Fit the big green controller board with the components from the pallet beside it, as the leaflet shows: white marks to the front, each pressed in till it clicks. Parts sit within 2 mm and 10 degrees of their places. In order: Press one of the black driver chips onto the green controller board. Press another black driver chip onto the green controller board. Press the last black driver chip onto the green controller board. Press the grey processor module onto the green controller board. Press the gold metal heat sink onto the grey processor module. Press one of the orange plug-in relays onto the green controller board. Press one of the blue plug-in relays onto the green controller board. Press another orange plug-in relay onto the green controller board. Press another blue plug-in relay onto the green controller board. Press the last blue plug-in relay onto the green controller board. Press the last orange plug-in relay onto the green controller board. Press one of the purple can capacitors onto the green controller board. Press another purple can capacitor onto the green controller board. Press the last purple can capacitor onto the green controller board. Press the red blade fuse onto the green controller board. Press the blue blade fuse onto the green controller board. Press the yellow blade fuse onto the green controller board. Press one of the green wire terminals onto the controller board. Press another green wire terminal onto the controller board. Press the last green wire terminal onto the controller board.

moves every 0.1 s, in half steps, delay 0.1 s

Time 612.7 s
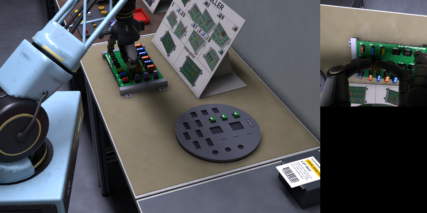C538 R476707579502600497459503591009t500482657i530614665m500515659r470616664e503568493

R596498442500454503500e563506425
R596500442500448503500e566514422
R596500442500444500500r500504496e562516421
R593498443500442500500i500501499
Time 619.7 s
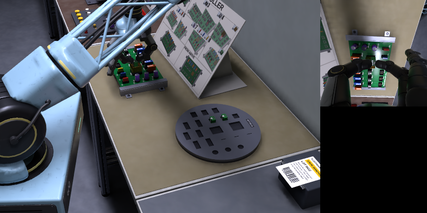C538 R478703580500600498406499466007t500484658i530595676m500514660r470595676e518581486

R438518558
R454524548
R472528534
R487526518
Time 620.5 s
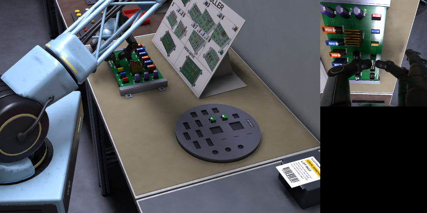C538 R463712595500600498406499466007t500484658i530595676m500514660r470595676e508591504

hold
hold
R500502500
R500504500498500499500
R498506499
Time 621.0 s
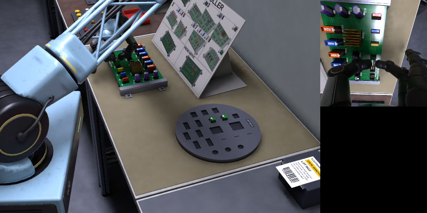C538 R463713595500600498406499466007t500484658i530595676m500514660r470595676e508591504

R497506500
R501506498
R505504497
R503506497
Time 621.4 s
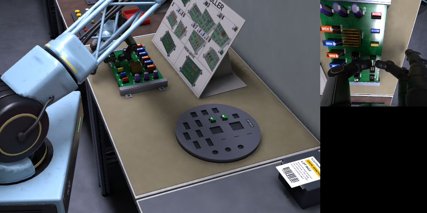C538 R463714595501600498406500466007t500484658i530595676m500514660r470595676e508592505

R498508499
R498510499
R498510499
R500510500t500505497m500493497
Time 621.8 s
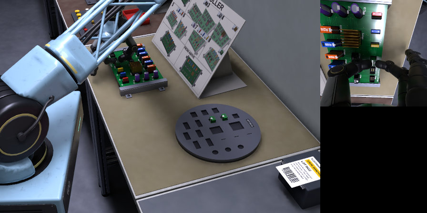C538 R463715595501600498406500466007t500484658i530595676m500514660r470595676e508592505

Rt500506497m500492497
Rm500491497
Rt500507496m500490496
Rt500505497m500492497
R498506499t500502499m500497499
R500504500t500499500m500500501
R500502500m500501500
R500500500t500499500
R500494500
R500488500m500501500
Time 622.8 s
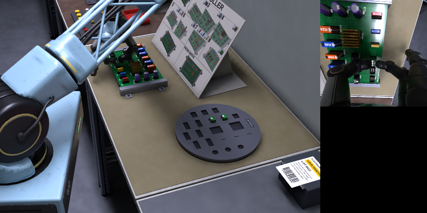C538 R463715595501600498406500466008t500483657i530595676m500515659r470595676e508592505

R498480499i500507497r500507497e502494494
R501476496t500499500i500517491r500517491e506492490
R514472478i500521487r500522486
R529472456i500518487r500520487
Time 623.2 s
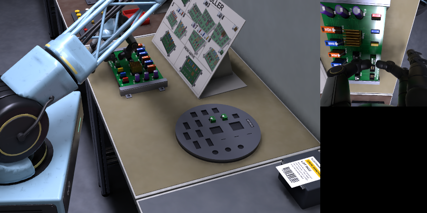C538 R463711595501600498406500466009t500483657i530602674m500516660r470602673e508591503

R549480436i500514489r500514489
R563490425i500509492r500508493
R570494423i500506495r500504496e548474422
R575496424500502500500r500503498e548482422
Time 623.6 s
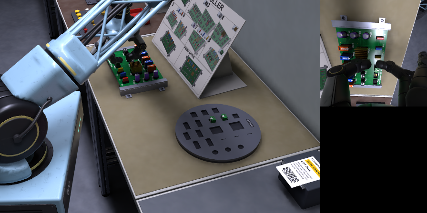C538 R472707583501600498406500466010t500482657i530621660m500516660r470622659e515583492

R578498427
R578500430500502503500
R578500430
R580500431500502500500
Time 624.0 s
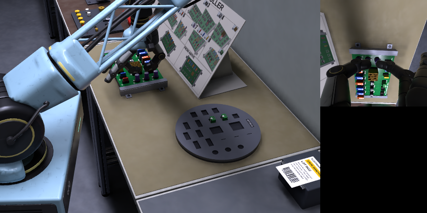C538 R489707567500600499406500467010t500482657i530624657m500516660r470625657e524579474

R580500434500502500500e531492424
R581500435500502500500e531500424
R586502436
R586502439500502500500
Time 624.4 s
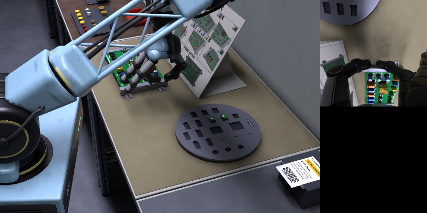C538 R506707552500600500405500468010t500482657i530624657m500516660r470624657e531577457

R586502442
R588504443500502500500e520508433
R589506442500502500500e520512433
R589508444500502500500e516512438
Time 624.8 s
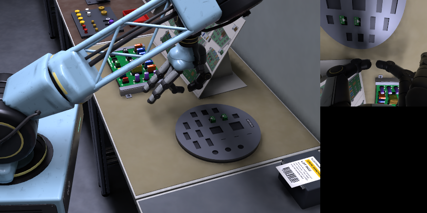C538 R525707539499600500405499469010t500482657i530624657m500516660r470624657e535577442

R587508448500502500500e515514445
R580512452e513516454
R568516463e511518465
R553520474
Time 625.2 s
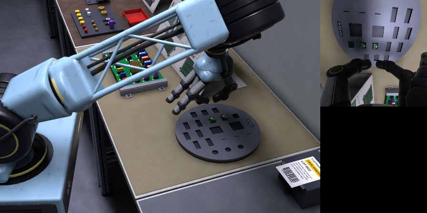C538 R544709528499600500405499470010t500482657i530624657m500516660r470624657e539580429

R534520484
R521518491
R508514496
R501510498
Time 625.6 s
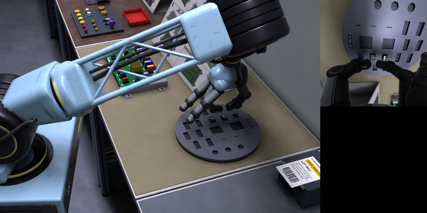C538 R552714523499600500405499470010t500482657i530624657m500516660r470624657e541584426

R500506500
hold
hold
hold
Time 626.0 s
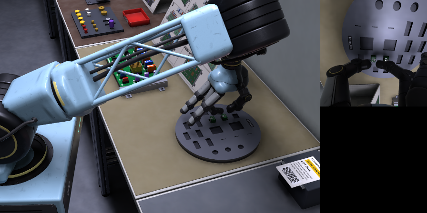C538 R553715523499600500405499470010t500482657i530624657m500516660r470624657e541585426

R498508499
R498514499
R500516500
R500514500
R500510500
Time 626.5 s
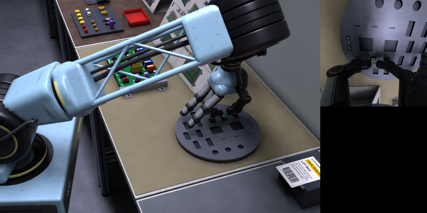C538 R552718523499600500405499470010t500482657i530624657m500516660r470624657e541586427

R500506500
hold
R501502498
hold
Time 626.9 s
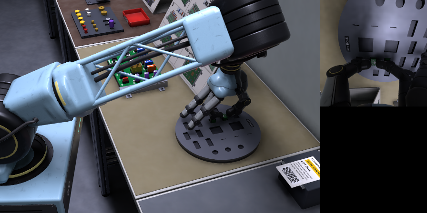C538 R552719523499600500405499470010t500482657i530624657m500516660r470624657e542587427

hold
Rm500501501
Rt500502501m500498501
Rt500501500m500499500
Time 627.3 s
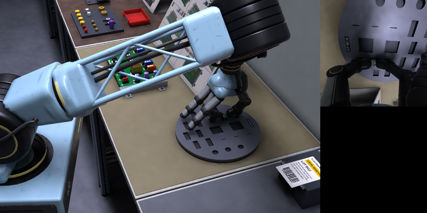C538 R553719523499600500405499470010t500482657i530624657m500516660r470624657e542587427

Rt500504498i500497503m500494497r500498502
Rt500503498i500493506m500495497r500495504
R498498499t500503499i500493506m500496498r500495504
R498490499i500494505r500496503
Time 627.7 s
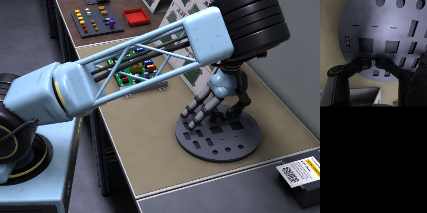C538 R553719523499600500405499470007t500483657i530622659m500514659r470622659e542587427

R499482502t500504499i500494504m500495498r500494504
R499474502t500504498i500495504m500494497r500492506
R500470500t500505498i500495504m500493497r500492506
R501470498t500505497i500493504m500492496r500492505e496490489
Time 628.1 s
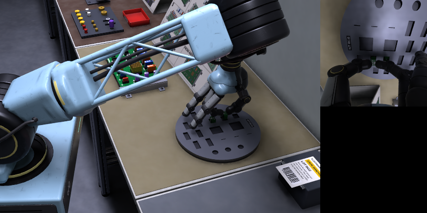C538 R552716523499600500405499470007t500484658i530614665m500514660r470615665e541585427

R500476500t500506497i500496503m500491496r500493504
R500486500i500496502m500490495r500493504
R499492502i500493504r500492505
Ri500494503r500492504
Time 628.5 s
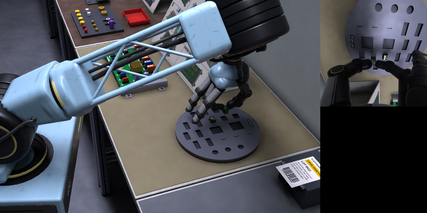C538 R553711523499600500405499470007t500484658i530609669m500514660r470606670e540583425

Ri500493504m500491496r500492504
Ri500493503
Ri500493503r500496502
R496494502i500495502m500492496
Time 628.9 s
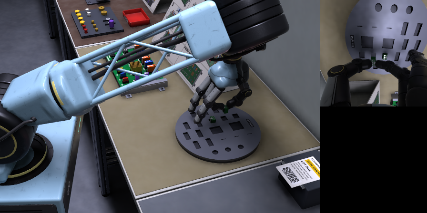C538 R552711523499600500405499470007t500484658i530601674m500514660r470597675e540582425

R487478510t500505497i500497501
R471466525i500498501
R447468544m500493496
R431478560
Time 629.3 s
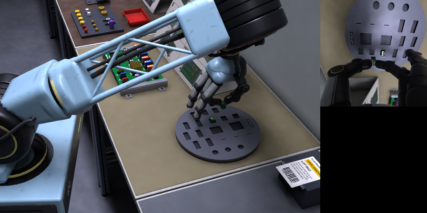C538 R549707526499600500405499470007t500484658i530595676m500514660r470595676e539580427

R425486567e488492561
R420490569e490498565
R419492568e486496569
R419494568500498497500e482496571
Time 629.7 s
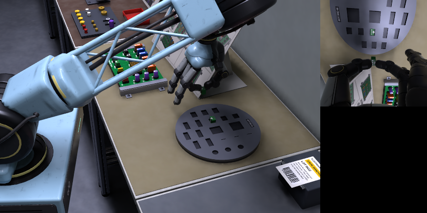C538 R534703540499600500405499470007t500484658i530595676m500514660r470595676e536577439

R422496567
R422498567501498498500
R422498567
R419500568501498498500
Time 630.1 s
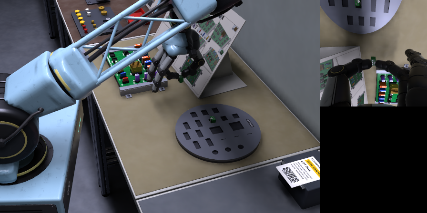C538 R516702555501600500405501469007t500484658i530595676m500514660r470595676e531576455

R420500569e472510576
R420500569e471514575
R419500568501498498500e467514577
R416502568500498497500e462516578
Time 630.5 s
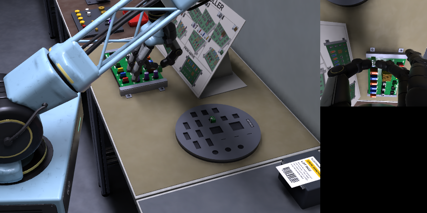C538 R497702572502600500405502468007t500484658i530595676m500514660r470595676e523579476

R419502568e459516576
R420504566501500498500e456516573
R420504566e455520572
R420508566501498498500e453524571
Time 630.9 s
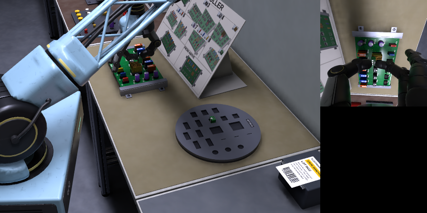C538 R482703585503600499405503468007t500484658i530595676m500514660r470595676e516582489

R424514564e453530571
R433520561
R444526547
R459526533
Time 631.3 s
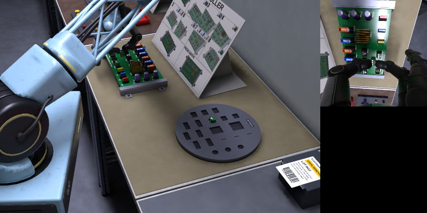C538 R465706599504600499406504467007t500484658i530595676m500514660r470595676e506588504

R477524517
R492520506
R499514502
R500508500
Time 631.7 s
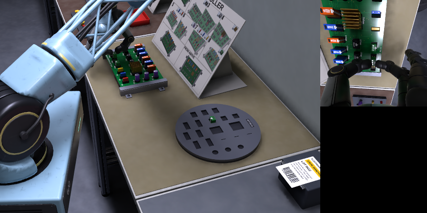C538 R459711604504600499406504467007t500484658i530595676m500514660r470595676e502592510

hold
hold
hold
hold
R500502500500500503500
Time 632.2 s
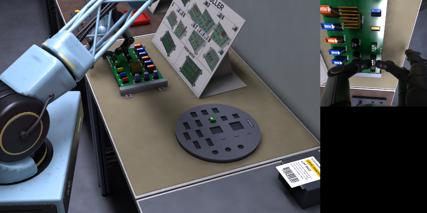C538 R459713604504600500406504467007t500484658i530595676m500514660r470595676e502593510

R500504500499500504500
R500504500
R499504502
R501504498
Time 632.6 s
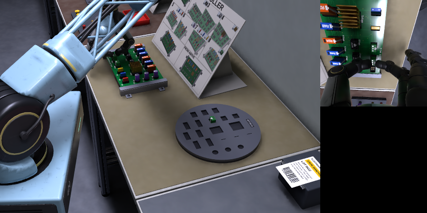C538 R459713604502600499406502467007t500484658i530595676m500514660r470595676e503594510

R505504497
R504506495
R500506500
R500510500t500506497m500492497
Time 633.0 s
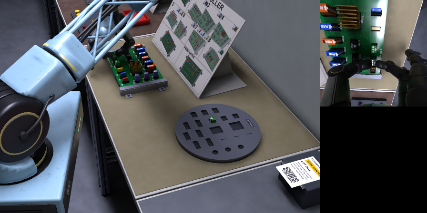C538 R460715604502600499406502467007t500484658i530595676m500514660r470595676e503595510

R498510499
Rm500491497
Rm500491496
Rt500506496
hold
Rt500505497m500493497
R501504498t500502499m500498499
R501502498t500500501m500500501
R501500498t500499500m500501500
Re507508498
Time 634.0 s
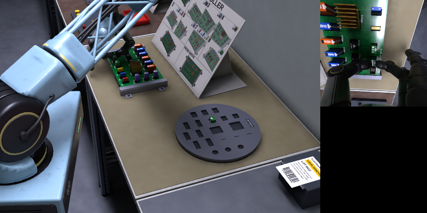C538 R460715604502600499406502467007t500484657i530595676m500514659r470595676e503595511

R500494500t500499500
R500488500
R498480499t500499500i500509496r500508496
R503476497i500515492r500515492
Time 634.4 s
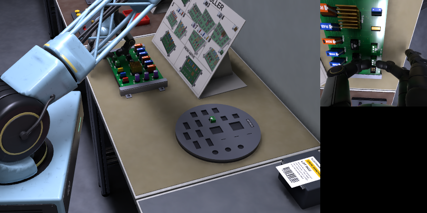C538 R460714604502600499406502467009t500483657i530595676m500515659r470595676e503595510

R520474483i500517490m500501501r500517491
R538476461i500516490r500516490
R558482441i500514490r500515489
R570488430500500503500i500512491r500511491
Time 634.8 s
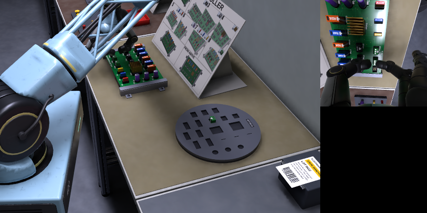C538 R465708599502600500406502467010t500482657i530615665m500516660r470614666e508588502

R575494424r500508493e555478426
R575496424499502502500e553482425
R575498424i500502498e548482425
R575498424r500501499e543478421
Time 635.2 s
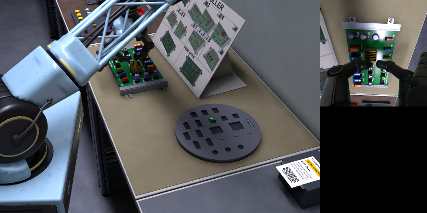C538 R479707584501600500405501467010t500482657i530624658m500516660r470623658e517584490

R576498423499502502500
R575498424
R576498426499502502500
R576498426e532488419
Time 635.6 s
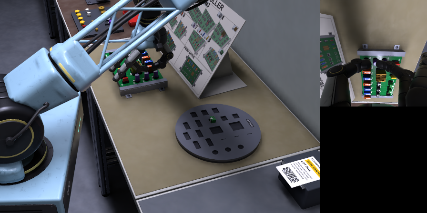C538 R495707568501600500405501468010t500482657i530625657m500516660r470624657e526580473

R576500423500502500500e530492418
R575504424
R575504427499502502500
R575504427
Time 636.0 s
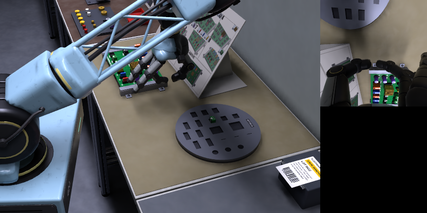C538 R512707551500600500405500469010t500482657i530625657m500516660r470624657e532577455

R576504426e519500425
R575506424500502500500e519504422
R572510427
R568512432
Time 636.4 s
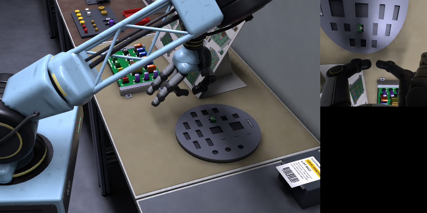C538 R528708535499600500404499470010t500482657i530625657m500516660r470624657e536577438

R556516443
R543520455
R528520474
R514520486
